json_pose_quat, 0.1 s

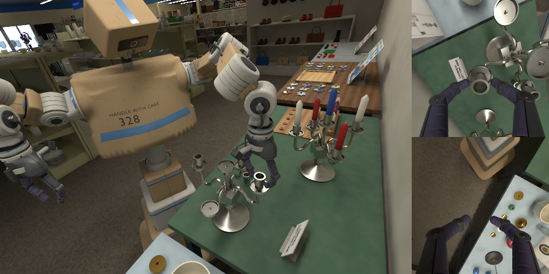R 288 -327 261, 0 0 -100, 62 78 1, 36, tips 0 -27 146, 0 26 146. L 514 199 229, 0 1 -100, -99 -15 0, 38, tips 0 28 146, 0 -27 146. Base. Camera 833 -77 637, -78 33 -53, 45 88 -12
{"right": {"position": [0.288, -0.327, 0.261], "rotation": [0.001, 0.331, 0.944, 0.003], "gripper": 0.036, "thumb": [0.000, -0.027, 0.146], "index": [0.000, 0.026, 0.146]}, "left": {"position": [0.514, 0.199, 0.229], "rotation": [0.001, -0.758, 0.653, 0.004], "gripper": 0.038, "thumb": [0.000, 0.028, 0.146], "index": [0.000, -0.027, 0.146]}, "base": [0.000, 0.000, 0.000]}

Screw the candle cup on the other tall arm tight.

{"right": {"position": [0.288, -0.326, 0.261], "index": [0.000, 0.027, 0.146]}, "left": {"rotation": [0.001, -0.757, 0.653, 0.004], "gripper": 0.029, "thumb": [0.000, 0.023, 0.146], "index": [0.000, -0.023, 0.146]}}
